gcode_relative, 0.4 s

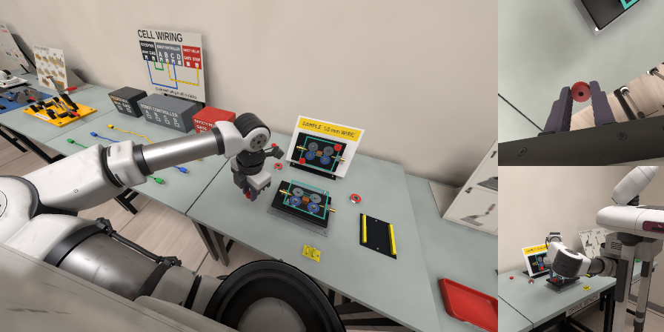R 526 106 125, 0 1 -100, -52 -85 -1, 24. Base. Camera 247 23 552, 66 20 -72, 29 -96 0

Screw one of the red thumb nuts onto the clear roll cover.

G91 G1 X30.7 Y-89.2 Z1.2 A-0.1 B0.0 C36.1 S0.0
